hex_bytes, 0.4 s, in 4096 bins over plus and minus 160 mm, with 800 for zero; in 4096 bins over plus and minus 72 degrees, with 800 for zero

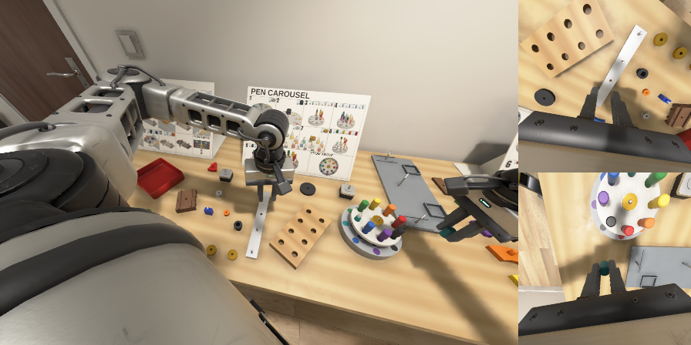R 411 352 173, 0 100 0, -5 0 100, 16. L 23 385 291, 0 100 0, -100 0 -5, 24. Base. Head 40 45. Camera 1269, 0 71 71, 100 0 0

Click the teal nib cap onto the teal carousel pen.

BDDA3D7FC800800800FFD800800800800800800C71800800800800800
